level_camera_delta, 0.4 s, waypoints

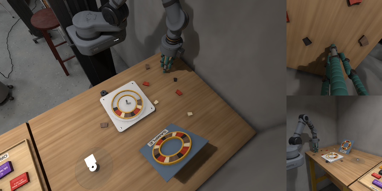R 143 664 532, 0 100 0, -97 0 -24, 36. Base. Camera 681, 2 89 46, 100 -2 0

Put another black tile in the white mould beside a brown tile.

R501500501500500499488 B500500500
